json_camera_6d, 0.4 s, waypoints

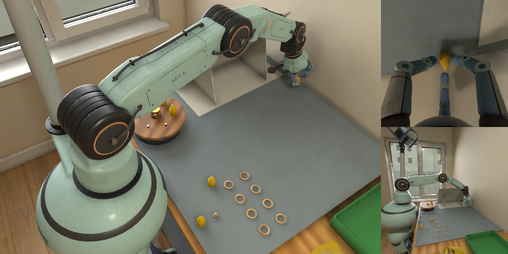R 416 -190 1201, 37 47 80, 21 -88 41, 34, tips 0 -25 147, 22 13 147, -22 13 146. Base. Camera 844, -1 -65 -76
{"arm": {"position": [0.416, -0.190, 1.201], "rotation": [-0.903, -0.016, 0.430, 0.213, -0.885, 0.415], "gripper": 0.034, "thumb": [0.000, -0.025, 0.147], "index": [0.022, 0.013, 0.147], "middle": [-0.022, 0.013, 0.146]}, "base": [0.000, 0.000, 0.000]}

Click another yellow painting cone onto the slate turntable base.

{"arm": {"position": [0.420, -0.178, 1.217], "rotation": [-0.905, -0.019, 0.425, 0.212, -0.887, 0.412], "gripper": 0.035, "thumb": [0.000, -0.025, 0.146], "index": [0.022, 0.013, 0.147], "middle": [-0.022, 0.013, 0.146]}, "base": [0.000, 0.000, 0.000]}
